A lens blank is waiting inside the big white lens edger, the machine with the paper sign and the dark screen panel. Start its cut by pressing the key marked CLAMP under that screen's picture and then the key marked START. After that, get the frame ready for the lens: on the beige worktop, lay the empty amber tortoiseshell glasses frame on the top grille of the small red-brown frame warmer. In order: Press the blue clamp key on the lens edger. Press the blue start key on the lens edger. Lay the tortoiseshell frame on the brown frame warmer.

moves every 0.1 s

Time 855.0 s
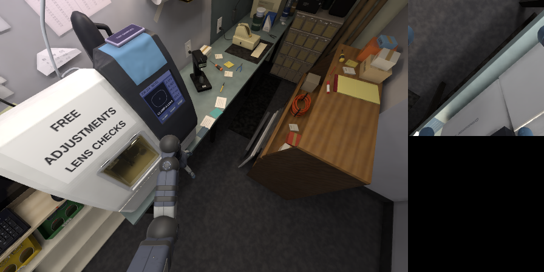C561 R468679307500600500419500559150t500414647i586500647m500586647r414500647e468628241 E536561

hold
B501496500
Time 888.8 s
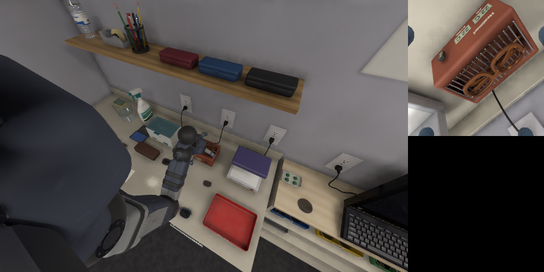C551 R491659354513592538544460580150t500414647i586500647m500586647r414500647e464641282 E622552

R490498472
R492499479501500500500
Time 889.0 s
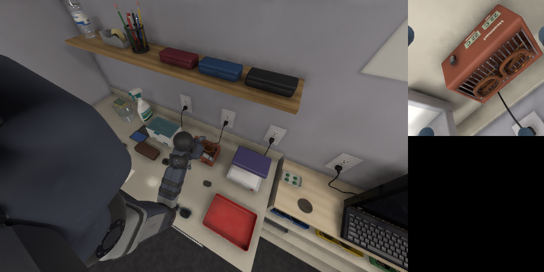C551 R489659348514591538544459580150t500414647i586500647m500586647r414500647e462642276 E622552

R494499485501500500500
R497500491
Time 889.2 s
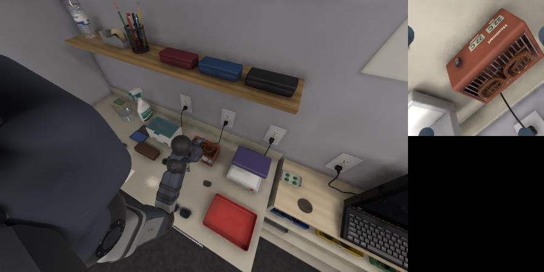C551 R488659345514591539544459580150t500414647i586500647m500586647r414500647e460643272 E622552

R499500497
hold
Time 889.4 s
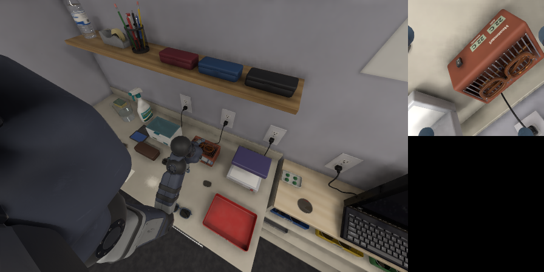C551 R488659345514591539544459580150t500414647i586500647m500586647r414500647e460643271 E622552

hold
hold
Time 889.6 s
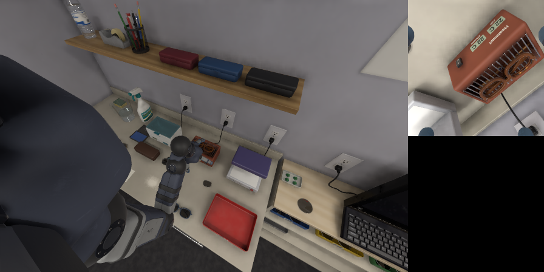C551 R488659345514591539544459580150t500414647i586500647m500586647r414500647e460643271 E622552

hold
hold
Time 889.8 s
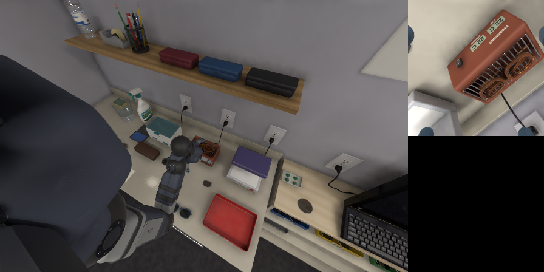C551 R488659345514591539544459580150t500414647i586500647m500586647r414500647e460643272 E622552

hold
hold
